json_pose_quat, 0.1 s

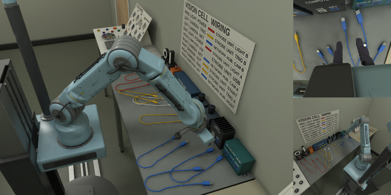R 591 -235 105, 42 5 -91, 12 -99 0, 32. Base. Camera 164 -847 863, 22 76 -61, 96 -29 -1
{"arm": {"position": [0.591, -0.235, 0.105], "rotation": [0.013, -0.974, -0.057, -0.217], "gripper": 0.032}, "base": [0.000, 0.000, 0.000]}

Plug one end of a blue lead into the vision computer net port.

{"arm": {"position": [0.597, -0.233, 0.096], "rotation": [0.014, -0.974, -0.061, -0.217], "gripper": 0.035}}
